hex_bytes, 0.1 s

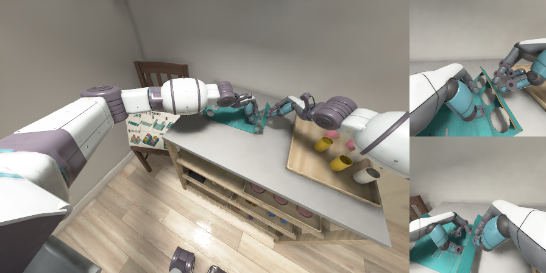R 320 457 501, -58 77 27, 43 0 90, 0, tips 21 46 153, 24 71 155, 9 54 93. L 269 514 531, 52 80 -28, -47 0 -89, 22, tips 23 -29 153, 22 -87 154, 9 -55 93. Base. Head 22 52. Camera 1376, 0 79 62, 100 0 0

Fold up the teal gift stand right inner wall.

7FF8007F6800800800FFF800800800800800800800800800800800800800800800CE5800800800800800800800800800800800800800800
